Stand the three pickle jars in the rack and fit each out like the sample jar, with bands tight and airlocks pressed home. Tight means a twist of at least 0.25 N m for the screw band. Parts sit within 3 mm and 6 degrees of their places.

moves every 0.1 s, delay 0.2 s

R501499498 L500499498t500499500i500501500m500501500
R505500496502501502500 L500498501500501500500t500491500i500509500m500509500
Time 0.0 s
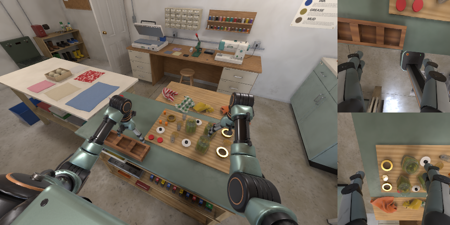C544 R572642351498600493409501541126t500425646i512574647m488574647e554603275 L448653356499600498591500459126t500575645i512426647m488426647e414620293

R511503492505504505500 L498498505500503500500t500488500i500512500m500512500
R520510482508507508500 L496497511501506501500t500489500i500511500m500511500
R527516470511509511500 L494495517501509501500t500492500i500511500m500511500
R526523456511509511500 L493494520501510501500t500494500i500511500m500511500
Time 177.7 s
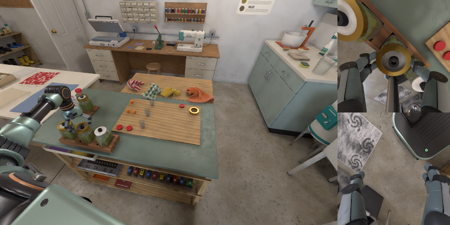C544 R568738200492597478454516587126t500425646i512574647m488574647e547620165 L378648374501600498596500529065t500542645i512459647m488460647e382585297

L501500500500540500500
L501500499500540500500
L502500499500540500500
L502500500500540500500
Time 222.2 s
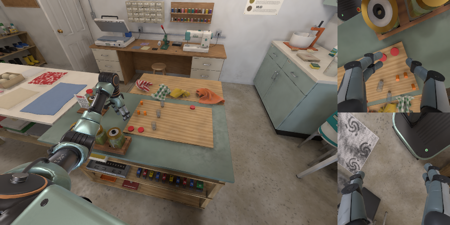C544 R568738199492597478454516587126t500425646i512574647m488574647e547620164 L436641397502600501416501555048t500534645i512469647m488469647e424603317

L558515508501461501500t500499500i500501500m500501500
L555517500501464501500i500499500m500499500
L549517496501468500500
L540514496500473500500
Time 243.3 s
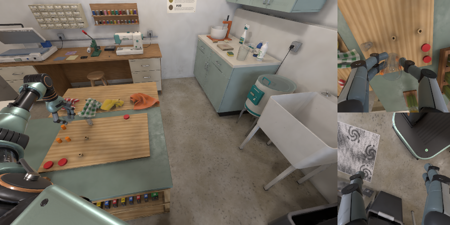C544 R568738199492597478454516587126t500425646i512574647m488574647e547620165 L357635377498600501481501402024t500520645i512480646m488479646e382580301

hold
B498501504
B490503516
B480506533
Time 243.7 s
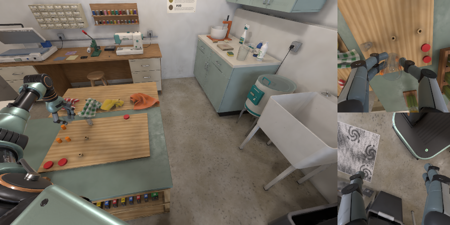C544 R568738199492597478454516587126t500425646i512574647m488574647e547620164 L357635377498600501481500402024t500520645i512480646m488479646e382579301

B470508550
B463510561
B459510566
L501498497 B460510566
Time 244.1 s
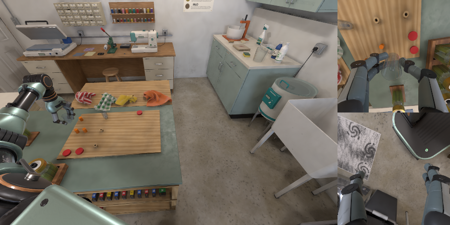C544 R568738198492597478454516587126t500425646i512574647m488574647e547620163 L356635376498600501481500402024t500520645i512480646m488479646e381579300

B463509562
B470508551
B479506536
B490503519
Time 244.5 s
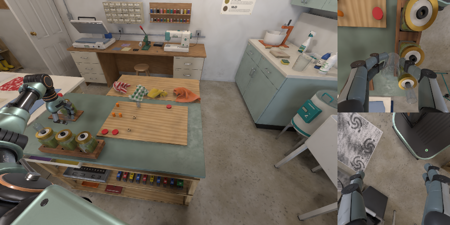C543 R569738200492597478454516587126t500425646i512574647m488574647e549620166 L358635377498600501481501402024t500520645i512480646m488479646e383579302

hold
hold
hold
hold
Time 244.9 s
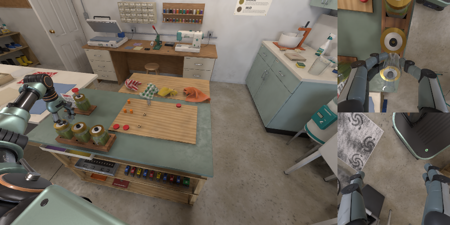C544 R568738199492597478454516587126t500425646i512574647m488574647e548620165 L357635377498600501481501402024t500520645i512480646m488479646e382579301

hold
hold
hold
hold
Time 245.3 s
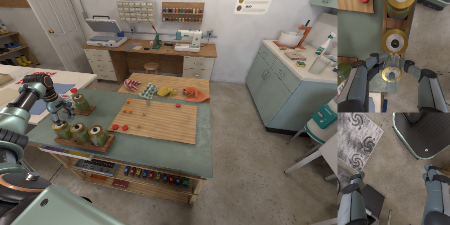C544 R568738200492597478454516587126t500425646i512574647m488574647e548620165 L357635377498600501481501402024t500520645i512480646m488479646e382579301

R501500500 L512499497
L521500494499499500500
L518503493
L511506496
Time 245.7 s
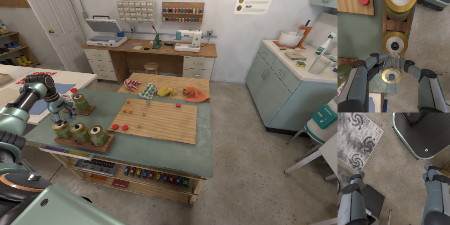C544 R568738199492597478454516587126t500425646i512574647m488574647e547620164 L361635375497600500481500402024t500520645i512480646m488479646e380579299

hold
L502501500
hold
hold
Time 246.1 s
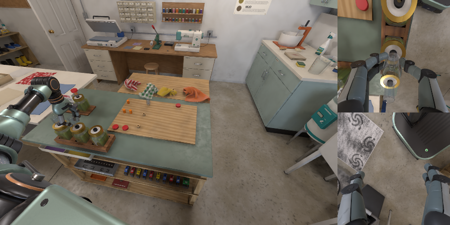C544 R568738200492597478454516587126t500425646i512574647m488574647e547620165 L364637375498600500482500402024t500520645i512480646m488479646e380579298

L501498498
L501499498
L501501498
L501503499t500475489m500522491
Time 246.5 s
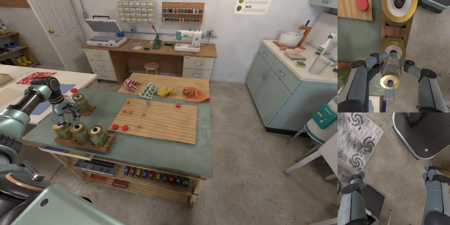C544 R568738200492597478454516587126t500425646i512574647m488574647e547620165 L364637375498600500482500402024t500520645i512480646m488479646e380579298

L501504499
L501504499
L501504498
L501504498
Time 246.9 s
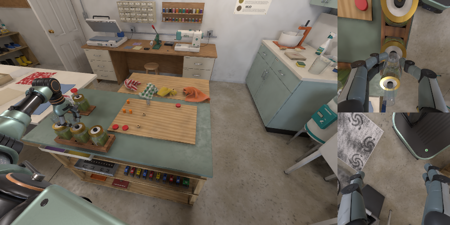C544 R568738199492597478454516587126t500425646i512574647m488574647e547620165 L364639375498600500482500402024t500520645i512480646m488479646e380580298

L500504499
L500504499
L500503499
L500502499
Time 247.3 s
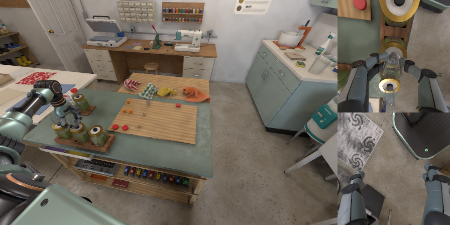C544 R568738199492597478454516587126t500425646i512574647m488574647e547620165 L364642375498600500482500402023t500520645i512480646m488479646e380581298

L501501499
L501502499
L501503499
hold
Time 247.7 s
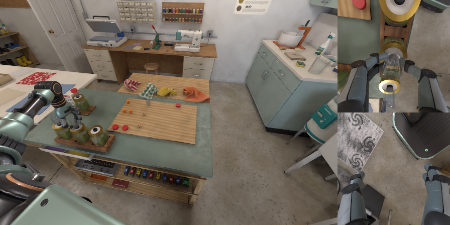C544 R568738200492597478454516587126t500425646i512574647m488574647e547620165 L364642375498600500482500402023t500520645i512480646m488479646e381582298

hold
Lt500474488
L500500499
L500499499
L500497499
L500496499
L500496499
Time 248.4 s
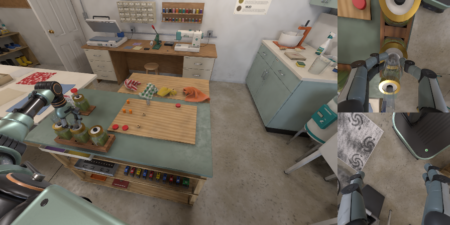C544 R568738200492597478454516587126t500425646i512574647m488574647e547620165 L364643375498600500482500402023t500520645i512480646m488479646e380582298

hold
L501496499
hold
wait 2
L501498498
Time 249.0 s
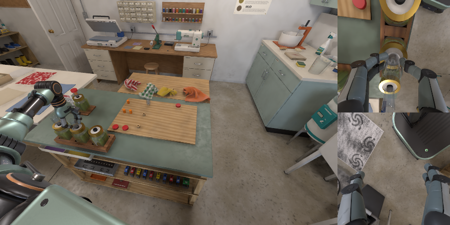C544 R568738199492597478454516587126t500425646i512574647m488574647e548620164 L364642375498600500482500402023t500520645i512480646m488479646e381582298

hold
hold
hold
L501498499
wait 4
Lt500486495i500510497m500511496
Lt500499500i500501500m500501500
Lt500501500i500499500m500499500
Lt500502500i500497500m500498500
Lt500503500i500496500m500497500
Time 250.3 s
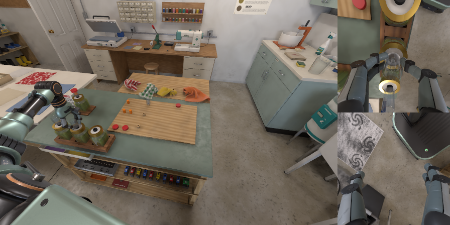C544 R568738200492597478454516587126t500425646i512574647m488574647e547620165 L364642375498600500482500402026t500522646i512479646m488478646e381582298

Lt500508499i500492500m500492500
Lt500508499m500492500
Li500495500m500495500
Lt500502500
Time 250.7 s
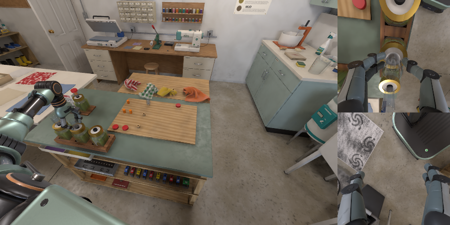C544 R568738199492597478454516587126t500425646i512574647m488574647e547620165 L364642375498600500482500402038t500528646i512473646m488473646e381582298

hold
L500492499
L500478500
L500464502
L499456502500499500500
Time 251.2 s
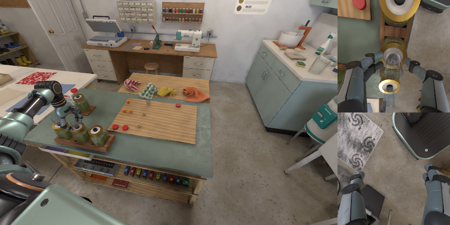C544 R568738199492597478454516587126t500425646i512574647m488574647e547620165 L364640375498600500482500402045t500532645i512470646m488470646e380580298

L497465502500496500500
L494484504500493500500
L494498504500494500500
L497501503500497500500
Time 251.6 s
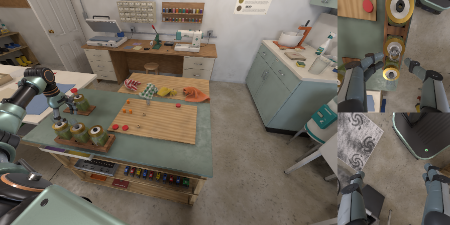C544 R568738200492597478454516587126t500425646i512574647m488574647e547620165 L362626376498600500486500401045t500532645i512470646m488470646e381576301

L500500500
hold
hold
B500502497
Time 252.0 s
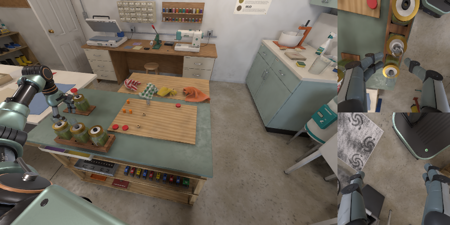C544 R568738199492597478454516587126t500425646i512574647m488574647e547620164 L361627377498600500490500401045t500532645i512470646m488470646e382577302

B499506490
B498513478
B497520466
B496527456
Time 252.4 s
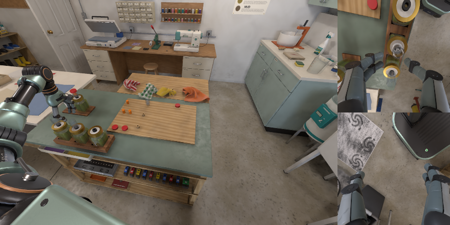C544 R567738200492597478454516587126t500425646i512574647m488574647e545620165 L361626377498600500490500401045t500532645i512470646m488470646e381577304

B496533446
B496538437
L500499500 B496542430
B495544427
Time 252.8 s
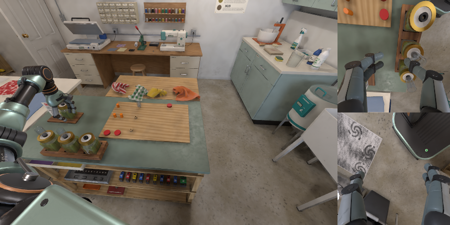C544 R568738200492597478454516587126t500425646i512574647m488574647e543620164 L361626377498600500490500401045t500532645i512470646m488470646e382578306

B495546422
B495548419
B496548420
B496547423
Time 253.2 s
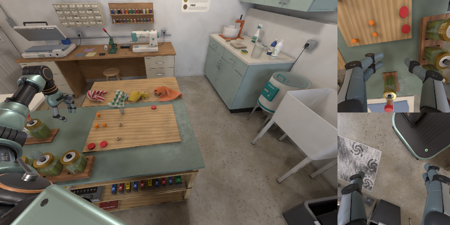C544 R568738200492597478454516587126t500425646i512574647m488574647e543620164 L361626377498600500490500401045t500532645i512470646m488470646e382578306

B496544426
B496542429
B496538436
B496533445
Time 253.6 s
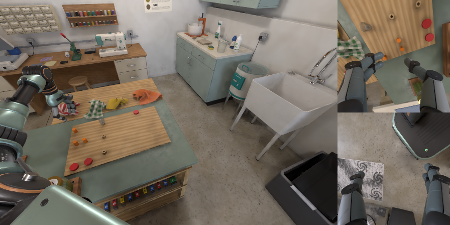C544 R568738199492597478454516587126t500425646i512574647m488574647e545620164 L362626377498600500490500401045t500532645i512470646m488470646e383577305

B496526456
B497520466
B498513477
B499507488
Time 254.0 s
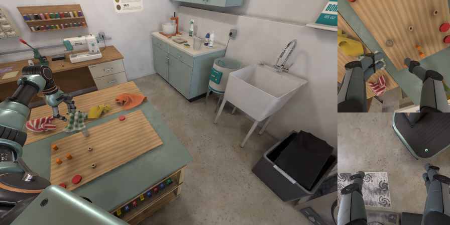C544 R569738199492597478454516587126t500425646i512574647m488574647e547620164 L362627377498600500490500401045t500532645i512470646m488470646e383577303

hold
hold
hold
hold
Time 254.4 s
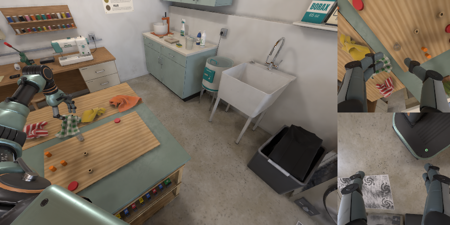C544 R568738199492597478454516587126t500425646i512574647m488574647e548620164 L362626377498600500490500401045t500532645i512470646m488470646e382577302

hold
L498516497
L497533495
L497545494500499500500
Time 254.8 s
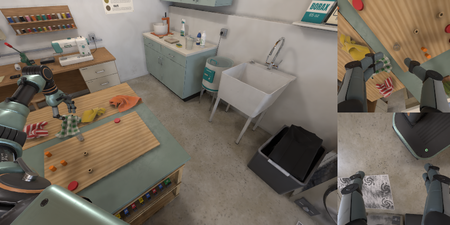C544 R568738200492597478454516587126t500425646i512574647m488574647e547620165 L361627377498600500490500401045t500532645i512470646m488470646e382578302

L497551494
L496554494500499500500
L495552494
L497549496
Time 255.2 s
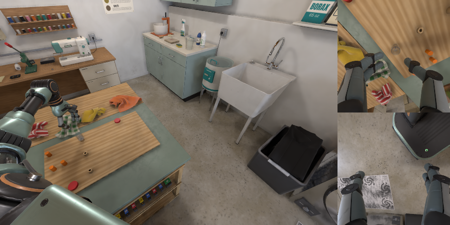C544 R568738200492597478454516587126t500425646i512574647m488574647e547620165 L360647375498600500491499400045t500532645i512470646m488470646e384586301

L500545497
L501533499
L500521499
L500510499
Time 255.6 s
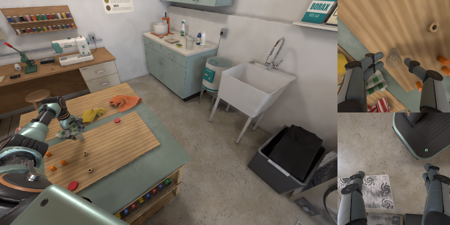C544 R568738199492597478454516587126t500425646i512574647m488574647e548620165 L358666374499600499491499400045t500532645i512470646m488470646e390592303

hold
hold
hold
hold
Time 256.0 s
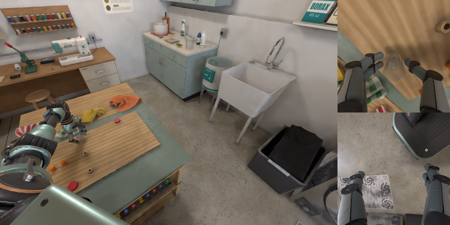C544 R568738199492597478454516587126t500425646i512574647m488574647e547620165 L358672374498600500491499400045t500532645i512470646m488470646e393594305

hold
L500498500
hold
L501498499
hold
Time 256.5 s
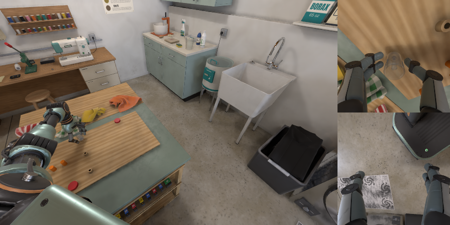C544 R568738200492597478454516587126t500425646i512574647m488574647e547620165 L358672374498600500491499400045t500532645i512470646m488470646e393594305

hold
L502498498t500496500i500504500m500504500
L503497497t500488500i500512500m500512500
Lt500488500i500512500m500512500
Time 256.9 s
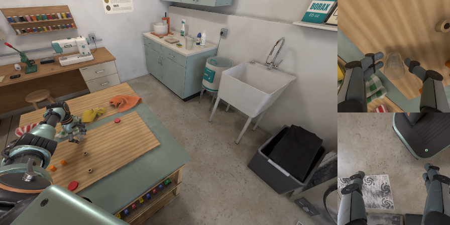C544 R568738199492597478454516587126t500425646i512574647m488574647e547620165 L358672374498600500491500400043t500531645i512471646m488470646e393594305

Lt500497499i500502499m500502499
Lt500488495i500509497m500509497
Lt500476489i500518493m500518493
Lt500470485i500524490m500524491
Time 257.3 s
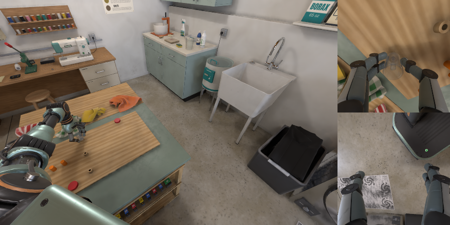C544 R568738200492597478454516587126t500425646i512574647m488574647e547620165 L358672373498600500491500400027t500522645i512478646m488478646e392594304

Lt500472486
Lt500472486i500524490
Lm500524490
L501490498
L500476498500499500500
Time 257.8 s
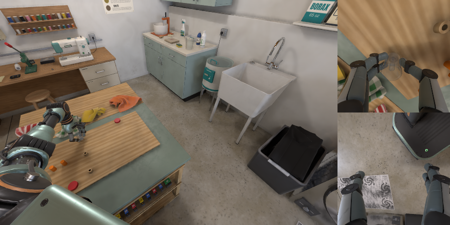C544 R568738199492597478454516587126t500425646i512574647m488574647e547620165 L359672373498600500491500400023t500520644i512480646m488479646e392594304

L499460499501498500500
L498450501501495500500
L497444502500492500500
L495444503500491500500
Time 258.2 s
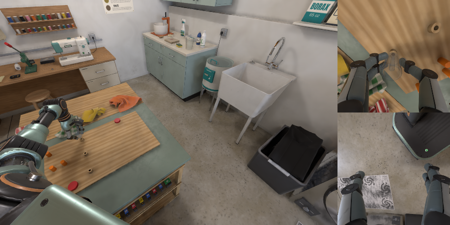C544 R568738199492597478454516587126t500425646i512574647m488574647e547620165 L358660373498600500493500400023t500520644i512480646m488479646e385588299

L495450503500492499500
L496460501500494499500
L498474500500496500500
L500487499
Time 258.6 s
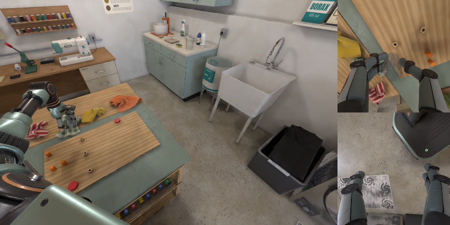C544 R568738199492597478454516587126t500425646i512574647m488574647e547620165 L356639374498600500505500400023t500520644i512480646m488479646e381579300

L501497499
hold
hold
hold
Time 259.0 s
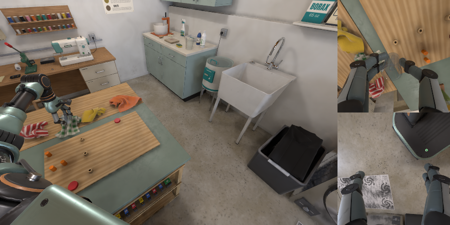C544 R568738200492597478454516587126t500425646i512574647m488574647e547620165 L356634374498600500508500400023t500520644i512480646m488479646e381578300

hold
L502499499
hold
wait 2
B501498502
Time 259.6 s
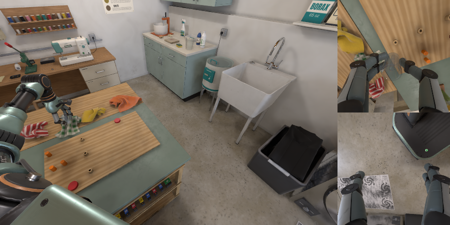C544 R568738199492597478454516587126t500425646i512574647m488574647e547620165 L356635374498600500508500400023t500520644i512480646m488479646e381578300

B503492510
B506482522
L503497498 B509472534
B512464544
B515457553
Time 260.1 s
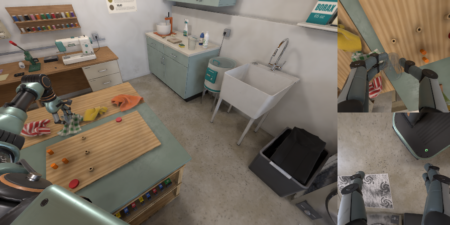C544 R569738199492597478454516587126t500425646i512574647m488574647e549620164 L357635374498600500508500400023t500520644i512480646m488479646e383578300

B519450562
B521444570
B523441574
B524439577
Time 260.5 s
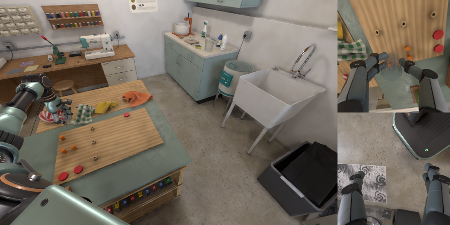C544 R569738200492597478454516587126t500425646i512574647m488574647e553620166 L357635375498600500508500400023t500520644i512480646m488479646e383578297

B525437580
B525436582
B524438579
B522441574
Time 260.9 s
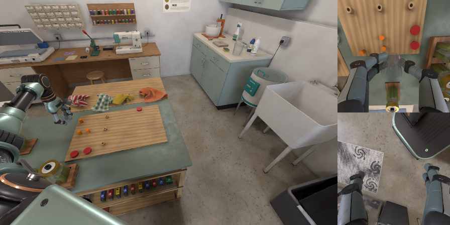C544 R568738200492597478454516587126t500425646i512574647m488574647e548620165 L356635374498600500508500400023t500520644i512480646m488479646e381578300

B521444570
B519449565
B516457555
B513464545
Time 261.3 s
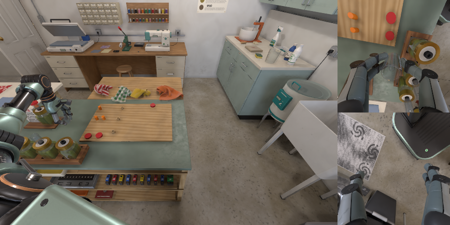C544 R568738200492597478454516587126t500425646i512574647m488574647e551620166 L356635375498600500508501400023t500520644i512480646m488479646e381578298

B510471535
B506481524
B503491513
hold
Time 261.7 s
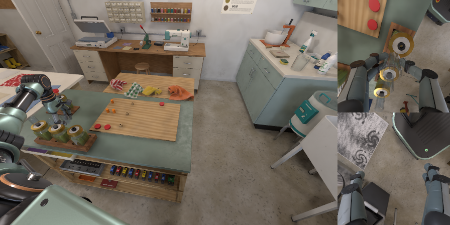C544 R567738200491597478454516587126t500425646i512574647m488574647e547620165 L356634374498600500508501400023t500520644i512480646m488479646e380578299

hold
hold
Lt500473487i500524490
hold
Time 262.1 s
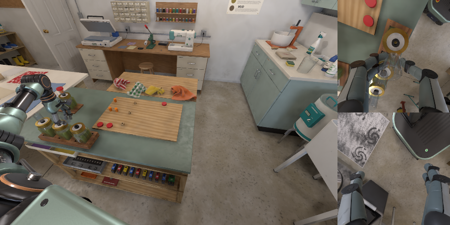C544 R568738199492597478454516587126t500425646i512574647m488574647e548620165 L356635374498600500508500400023t500520644i512480646m488479646e381578300

hold
hold
hold
hold
